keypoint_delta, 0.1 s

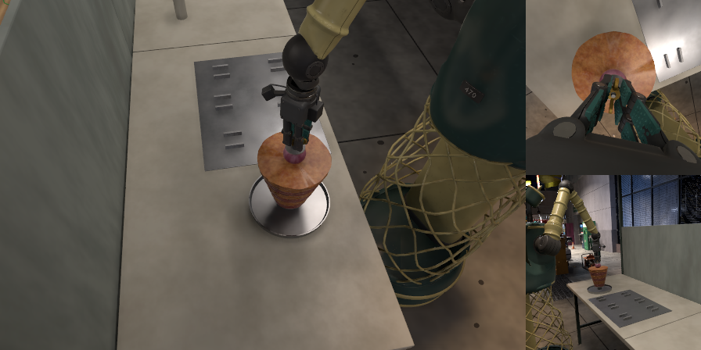R 79 661 573, 0 100 0, 56 0 83, 16. Base. Camera 966, 0 82 58, 100 0 0

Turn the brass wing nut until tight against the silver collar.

R500500500484500477515500523 B500500500
